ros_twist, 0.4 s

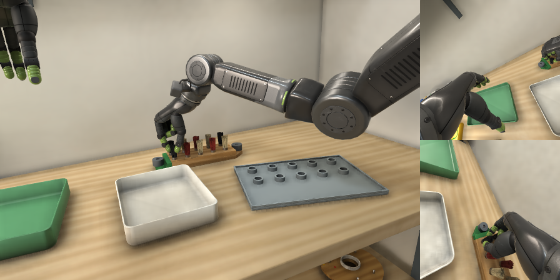R 631 -185 58, 0 0 -100, 95 30 0, 3, tips 16 34 124, 16 60 125, 6 45 63, -11 43 56, -22 42 51. L 580 110 288, 0 0 -100, -98 21 0, 96, tips 15 12 123, 21 -106 124, 4 -106 125, -13 -107 122, -28 -104 102. Camera 62 254 322, 66 -67 -33, -73 -68 -7

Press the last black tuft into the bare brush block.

right_twist: {linear: {x: 0.003, y: 0.002, z: 0.010}, angular: {x: 0.00, y: 0.00, z: 0.00}}
right_gripper: {position: 0.000}
right_thumb: {thumb_x: 0.000, thumb_y: 0.009, thumb_z: -0.003}
right_index: {index_x: 0.000, index_y: -0.006, index_z: -0.004}
right_middle: {middle_x: 0.000, middle_y: 0.000, middle_z: 0.000}
right_ring: {ring_x: 0.000, ring_y: 0.000, ring_z: 0.000}
right_little: {little_x: 0.000, little_y: 0.000, little_z: 0.000}
left_twist: {linear: {x: 0.001, y: 0.000, z: -0.001}, angular: {x: 0.00, y: 0.00, z: 0.00}}
left_gripper: {position: 0.096}
left_thumb: {thumb_x: 0.000, thumb_y: 0.000, thumb_z: 0.000}
left_index: {index_x: 0.000, index_y: 0.000, index_z: 0.000}
left_middle: {middle_x: 0.000, middle_y: 0.000, middle_z: 0.000}
left_ring: {ring_x: 0.000, ring_y: 0.000, ring_z: 0.000}
left_little: {little_x: 0.000, little_y: 0.000, little_z: 0.000}
